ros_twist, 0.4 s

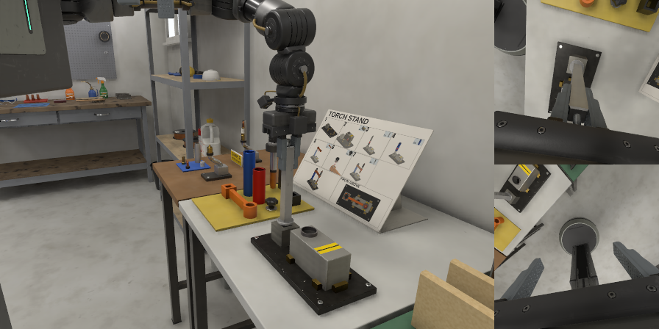R 383 -53 497, 0 0 -100, 0 -100 0, 110. L 564 260 205, 0 0 -100, 87 50 0, 20. Camera 533 -470 432, -8 95 -30, 100 9 0

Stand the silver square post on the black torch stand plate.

right_twist: {linear: {x: 0.000, y: 0.000, z: 0.000}, angular: {x: 0.00, y: 0.00, z: 0.00}}
right_gripper: {position: 0.110}
left_twist: {linear: {x: 0.000, y: 0.001, z: -0.022}, angular: {x: 0.00, y: 0.00, z: 0.00}}
left_gripper: {position: 0.001}
